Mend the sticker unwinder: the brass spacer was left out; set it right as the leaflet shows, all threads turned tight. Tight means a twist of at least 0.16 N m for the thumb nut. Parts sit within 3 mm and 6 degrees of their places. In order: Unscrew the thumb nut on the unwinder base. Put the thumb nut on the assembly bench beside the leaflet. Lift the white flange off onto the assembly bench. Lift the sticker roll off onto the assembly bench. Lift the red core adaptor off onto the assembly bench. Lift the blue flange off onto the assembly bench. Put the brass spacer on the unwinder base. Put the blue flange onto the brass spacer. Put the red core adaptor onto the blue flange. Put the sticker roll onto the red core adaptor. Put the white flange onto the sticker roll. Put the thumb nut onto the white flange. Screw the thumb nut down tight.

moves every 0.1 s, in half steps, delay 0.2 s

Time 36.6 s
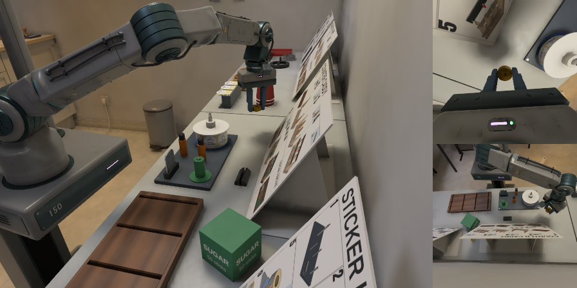C529 R528600478499600500404499474031e471526414

R501578498
R498556499
R497536500
R498516499
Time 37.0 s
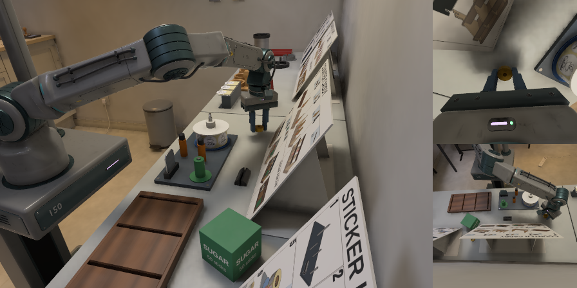C529 R529616478500600500404500474031e473534414

hold
R500504500
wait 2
R500500500
hold
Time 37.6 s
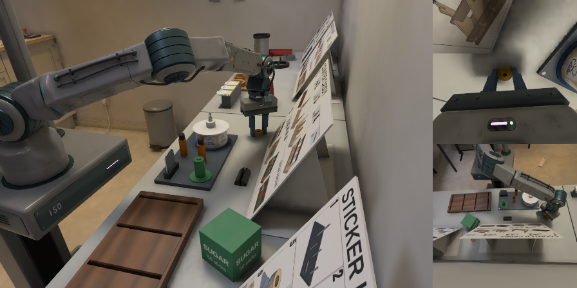C529 R528618478500600500404500474031e473535414

hold
hold
R500500500500500500521
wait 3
R500492500
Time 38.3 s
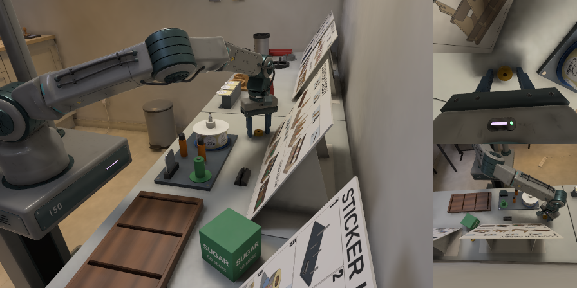C529 R528618478500600500404500474052e473535415

R500470500
R500442500
R500414500
R497398498
R488390496e481446488
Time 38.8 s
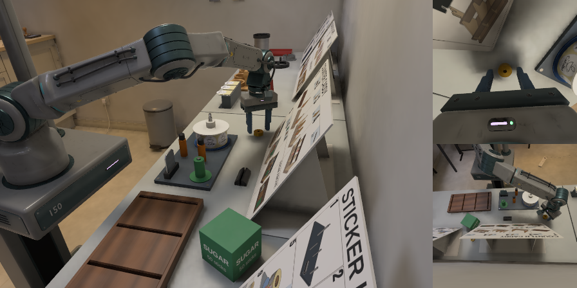C529 R528610478500600500404500474052e472529414

R470398490496494499500
R444416478482482494500
R421440468471470488500
R406466462466464485500
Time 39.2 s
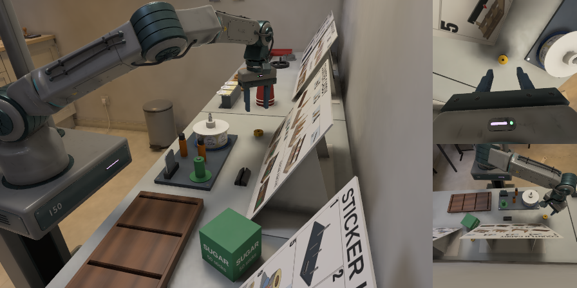C529 R525590477501600498404500471052e467516412

R401486458465462484500e452426487
R400496460466462482500
R402504464469464482500
R412520467473468482500
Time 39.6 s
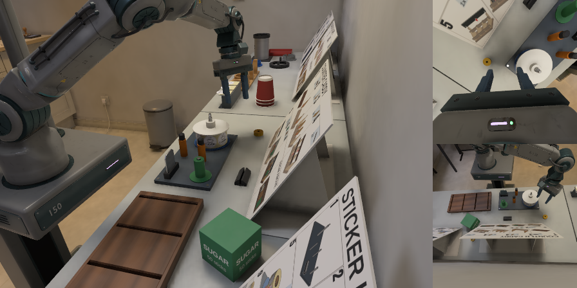C529 R506583469515596477414501449052e457500409

R432542474479476484500
R464566485e508510516
R488572496e529532514
R500562500499500502500e530534510
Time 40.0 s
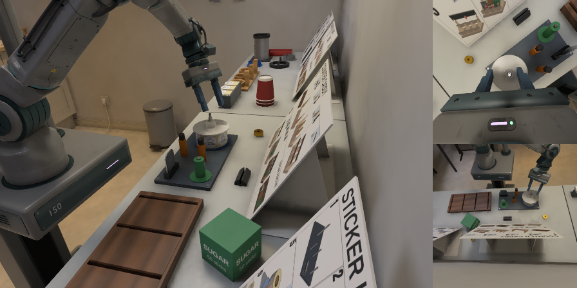C529 R490590464533588466426501432052e451494411

R500540500
R497518500
hold
hold
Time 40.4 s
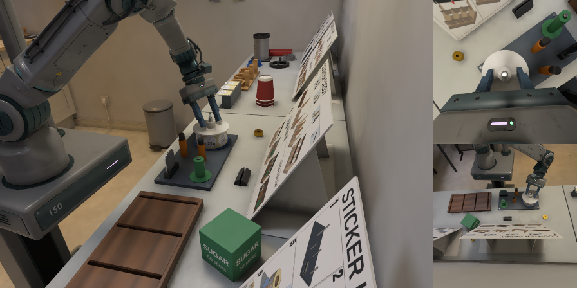C529 R490599464532588465426500432052e456499413

hold
hold
R500500500500500500460
R500500500500500500460
R500500500500500500460
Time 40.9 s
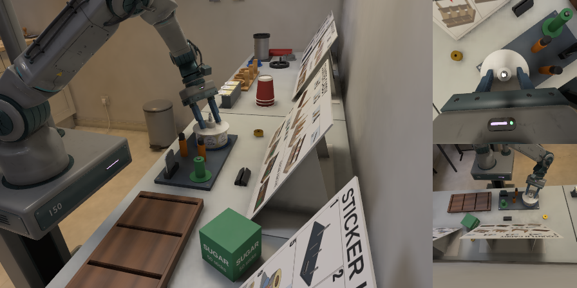C529 R490600464532588465426500432052e456499413

R498500499500500500490
R498490499500500500490
R500466500500500500490
R502436501
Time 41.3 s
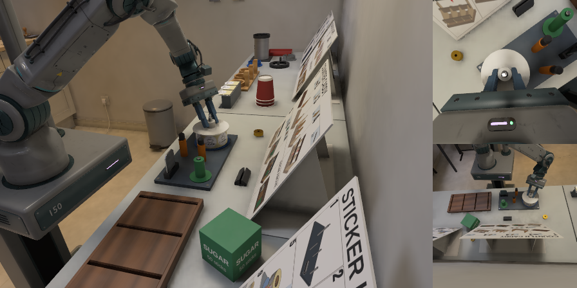C529 R490599464532588465427500432029e456499413

R505414506
R516414522e478476496
R538442553500496500500
R558476579500492500500
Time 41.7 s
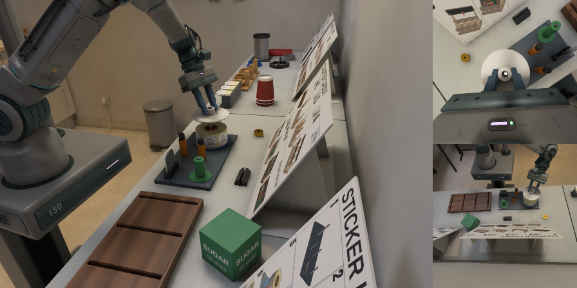C529 R491585466532588465427500432029e450493411

R568498596500490500500
R568506596500490500500
R568514596501488498500e536570579
R566530592501488498500
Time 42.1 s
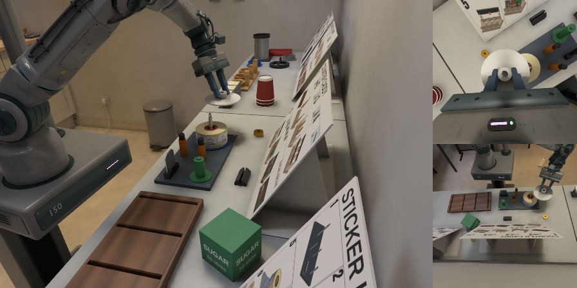C529 R504582482533588467430499428029e456502424

R556558579500492497500
R542584561500494497500
R525604536
R512610517e521566526
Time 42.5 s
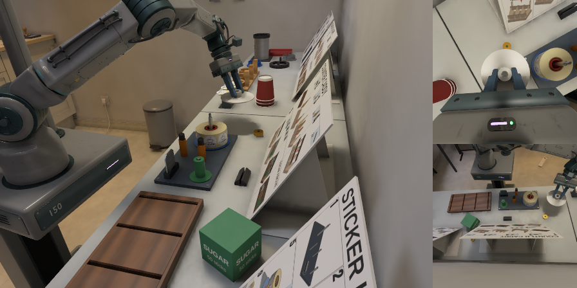C529 R515592498535588469434499424029e462517439

R504604505e519558512
R500586500e516548509
R498558499
R498534499
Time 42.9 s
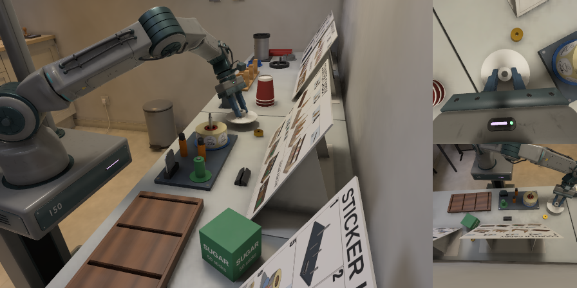C529 R517612501536588469435500424029e465529443

R500514500
hold
hold
R500500500
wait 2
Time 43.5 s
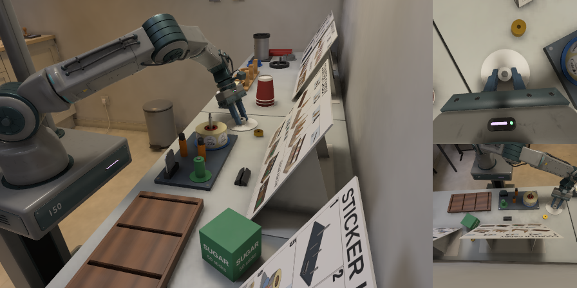C529 R517615501536588469435500424029e466531443

hold
R500500500500500500540
R500500500500500500540
R500500500500500500540
R501500498500500500540
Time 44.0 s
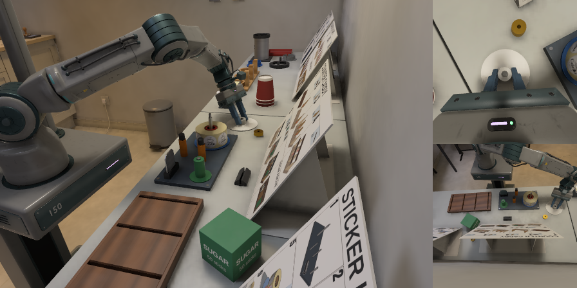C529 R517615501536588469435500424053e466531444

R501500498500500500533
hold
R500494500
R498472499
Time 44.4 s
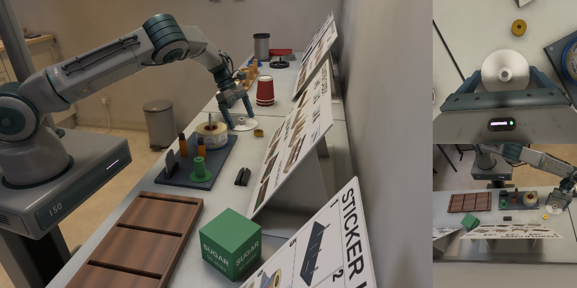C529 R517615501536588469435500424110e466531444

R498444499
R498412499
R495394496e484446481
R486386482e484436465
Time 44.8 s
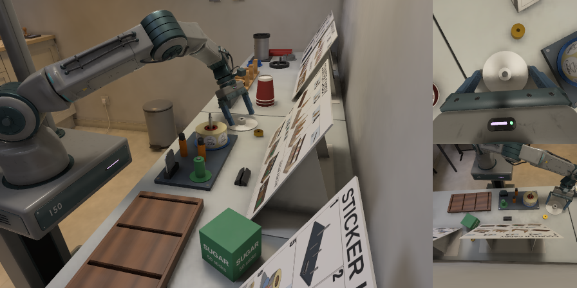C529 R517606500536588469435500424110e464525442

R474396461500502500500
R458422436500506500500
R442452417500510500500
R432478404499512502500
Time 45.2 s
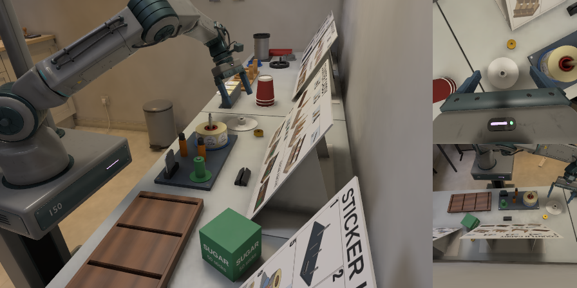C529 R513587496536588469435500424110e460511433

R429492402500512503500e471438418
R429498402500510503500e469444422
R434504405499510502500e466450429
R448516426499508502500e476468452
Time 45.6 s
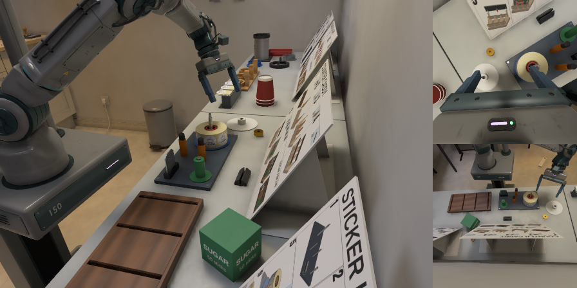C529 R500583477534588467429501429110e454497417

R466530455
R486526479
R495510494500502500500
R498500499
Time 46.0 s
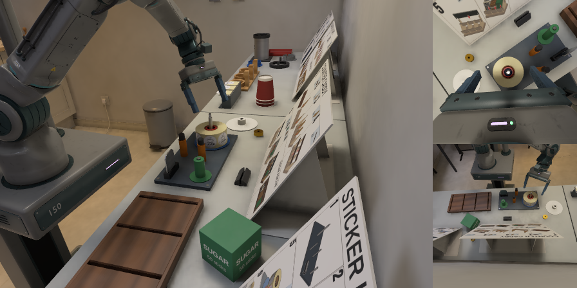C529 R490587464532588466427500432110e450493411

hold
hold
R501512498
R501528498
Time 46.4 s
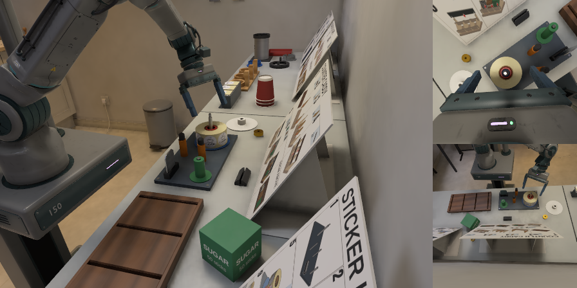C529 R490587464532588465426500432110e450493411

R501550498
R500566500
R500572500e532540514
R500568500e530542513
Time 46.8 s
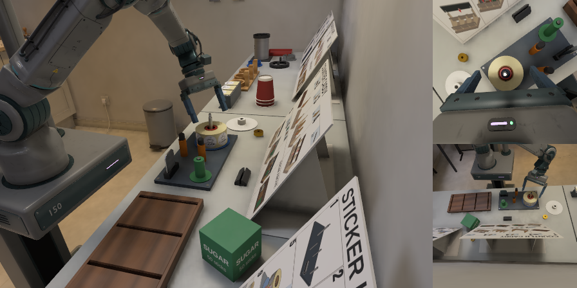C529 R491596464532588465426500432110e454497413

R498554499e524534511
R498540499
R499522502500500500500
R498510499
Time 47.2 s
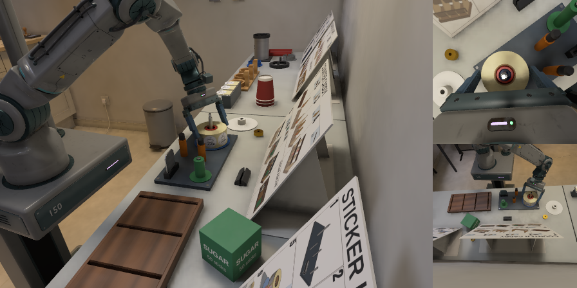C529 R491607464532588465426500432110e459503415

hold
hold
hold
R500500500500500500460
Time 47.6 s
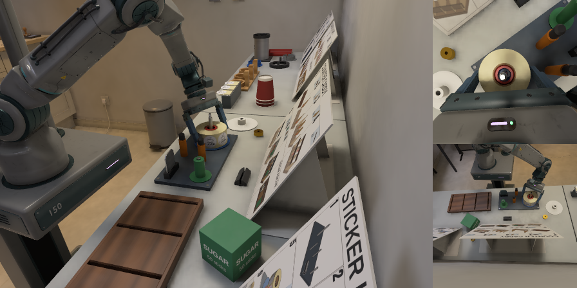C529 R490608464532588465426500432110e459504415

R500500500500500500460
R500500500500500500460
R500500500500500500490
R500494500500500500490
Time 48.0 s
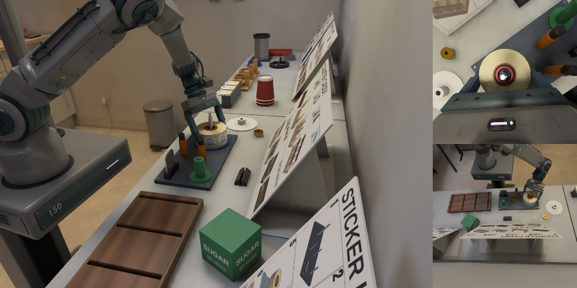C529 R490608464532588465426500432099e459504415

R500472500500500500490
R502442501
R500414500
R500398500e460450477
R500392503e460452477
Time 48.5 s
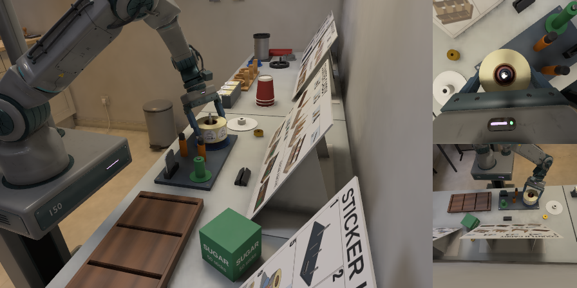C529 R490599464532588465426500432099e455499413

R500400513500498500500
R495428546500492500500
R490458583500484500500
R488484609500478500500
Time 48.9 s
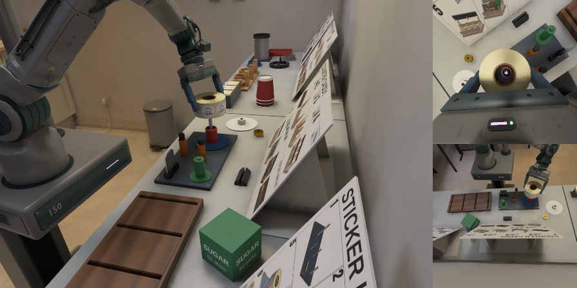C529 R490580467532588466428500431099e448491411

R488500616500476500500e519534574
R485512616500476500500e521542578
R485526614501476498500e520548580
R487550598501480498500
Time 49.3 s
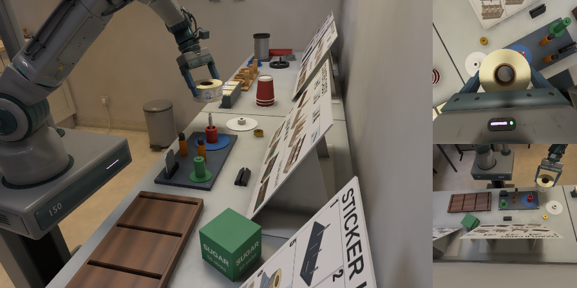C529 R488580493537588472441499420099e452497426

R491576576501486498500
R495600546
R498608523e526562539
R498602506e526558525
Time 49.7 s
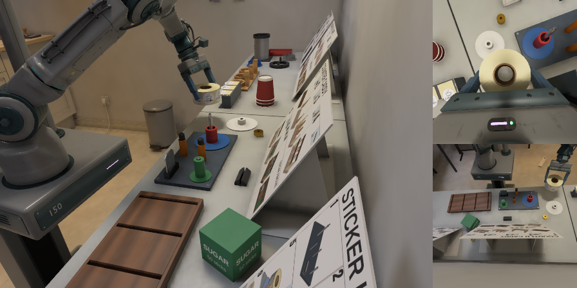C529 R486596506540588475448500415099e456508440

R498586499
R498560499
R498538499
hold
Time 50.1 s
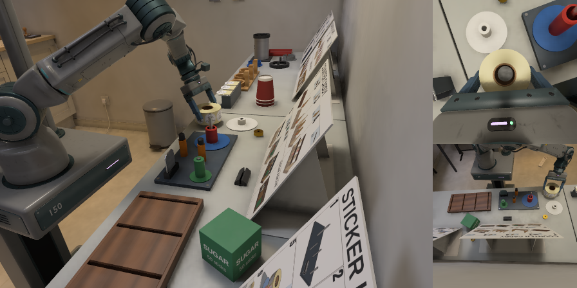C529 R486612507540588476448500415099e460517444

hold
R500498500
hold
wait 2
R500500500500500500511
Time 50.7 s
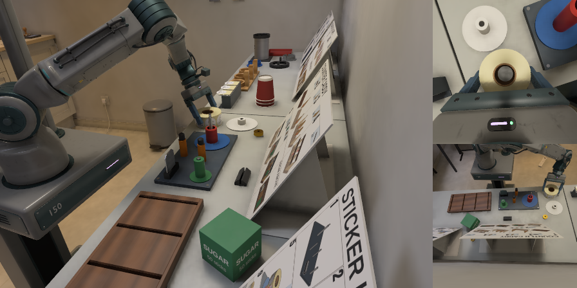C529 R486612507540588475448500415099e460518445

hold
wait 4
R498496499
R500478497
R500454497
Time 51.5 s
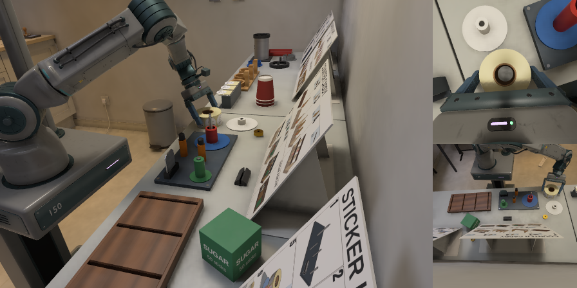C529 R486612507540588475448500415110e460518445

R501422496
R500400493e482448471
R505392474500502500500e481442456
R507404448500506500500
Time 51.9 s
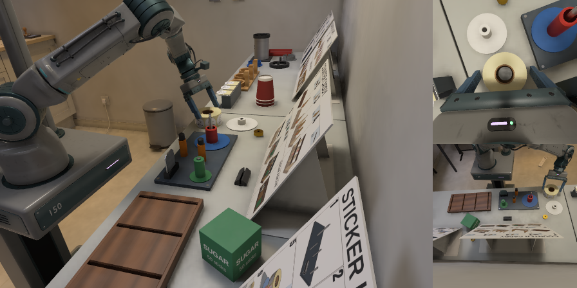C529 R486601506540588476448500415110e457510441

R510432417500516500500
R511458398500522500500
R514482385499524502500e489460422
R513494382499524502500e489468422
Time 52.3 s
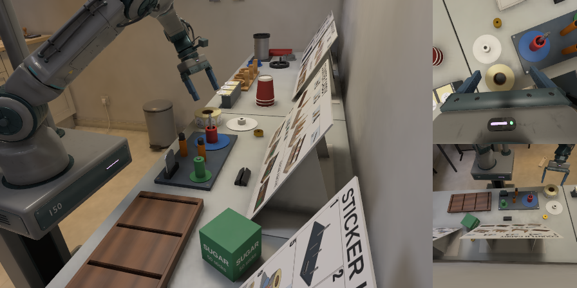C529 R487585494539588473442501419110e453499428

R513504382500524500500e486472425
R510516390500522500500e486480435
R508544423500516500500e505502464
R504576465e526528495
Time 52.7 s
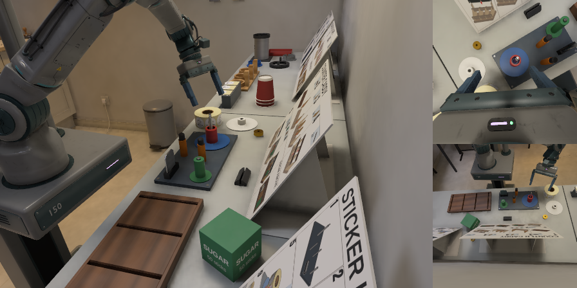C529 R490584471534588467430501429110e450493413

R500594493e540546517
R498594499e540550523
R498574499e531542518
R499552502
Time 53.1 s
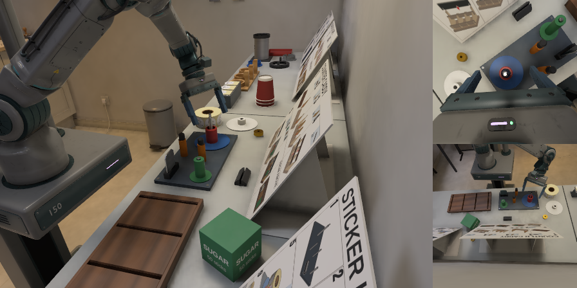C529 R490599464532588466426500433110e456500414

R499526502
R500510500500500500500
hold
hold
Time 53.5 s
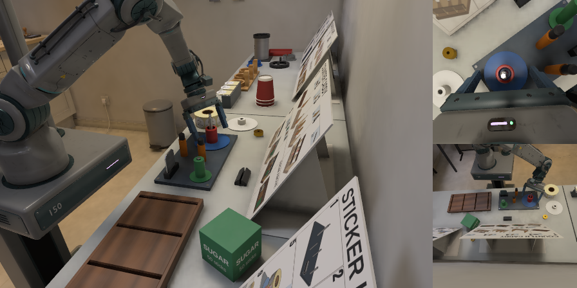C529 R490608464532588466426500432110e459504415

hold
R498498499500500500460
R498498499500500500460
R500500500500500500460
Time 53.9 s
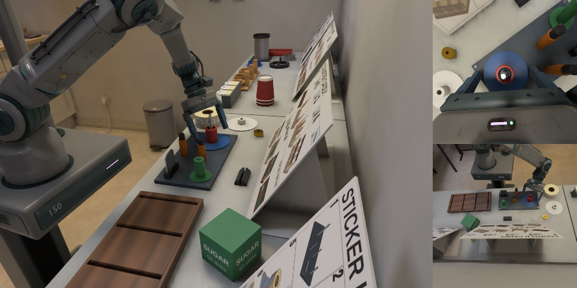C529 R490608464532588466426500432092e459504415

R500500500500500500460
R500500500500500500460
R500498500500500500490
R500488500500500500490
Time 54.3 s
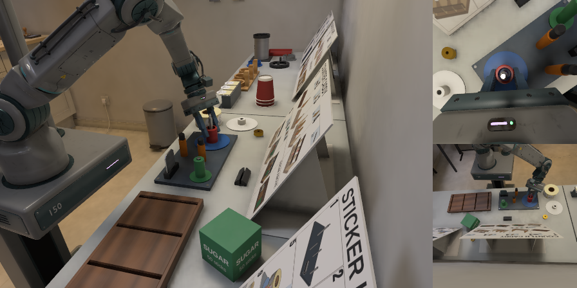C529 R490608464532588466426500432037e459504415

R500466500500500500490
R500440500
R501418498
R500408500e464456478
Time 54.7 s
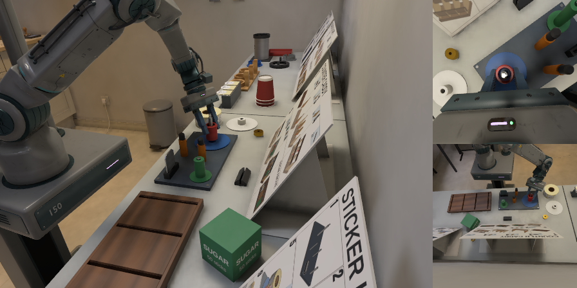C529 R490602464532588466426500432037e456500414

R500402500
R510412490500502500500
R530428470500508500500
R551456448500514500500
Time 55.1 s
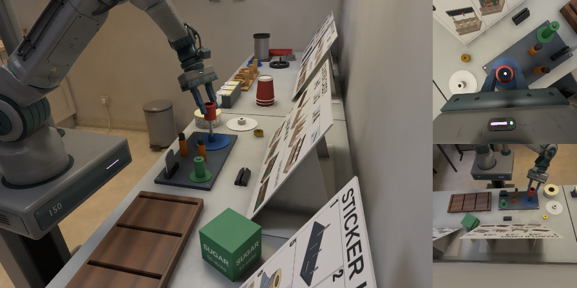C529 R491583464532588466426500433037e448491410

R569482432499520502500e506506465
R574506425500524500500e520520467
R575524424498526499500e529530472
R566544432498522499500
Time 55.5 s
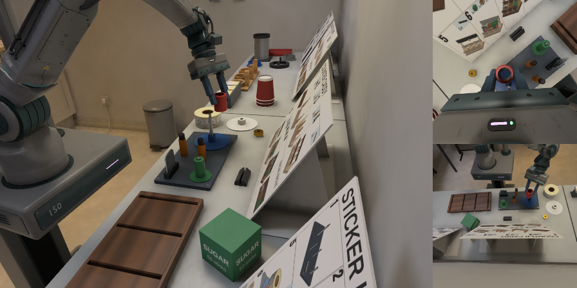C529 R504579449526589461417500445037e448491404

R554570445498514499500
R536592462500508500500
R517604480
R505600494e538554503
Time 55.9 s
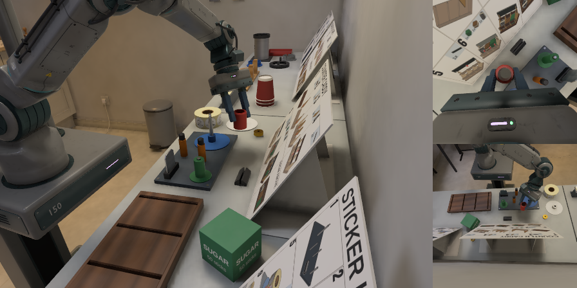C529 R514594439522588458412499453037e456499400

R500588500e534550505
R499568502e525540504
R500548500
R498528499
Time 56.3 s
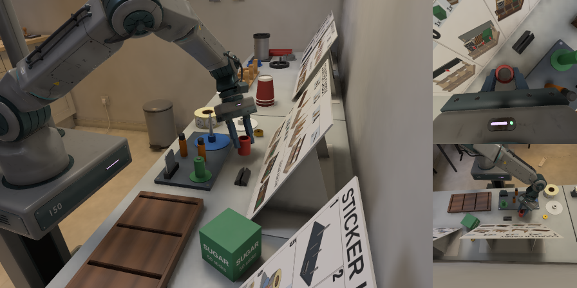C529 R514609439522588458412500453037e462509401

R500512500
hold
hold
R500500500500500500500
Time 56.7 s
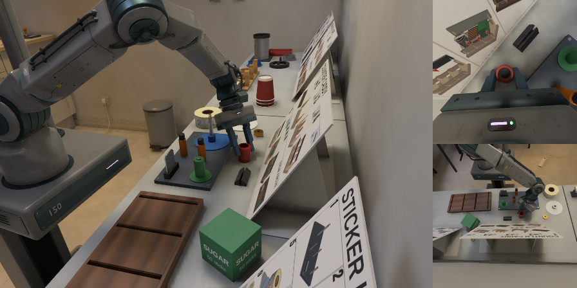C529 R514612439523588459412500452037e463511402

hold
hold
hold
R500500500500500500521
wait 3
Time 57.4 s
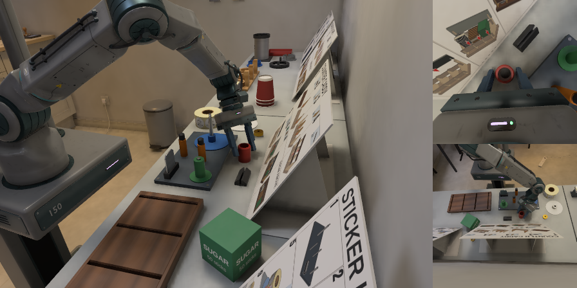C529 R514612439523588459412500452058e463511402

R500492500
R500472500
R498444499
R497414500
R491398508500498500500e463448490
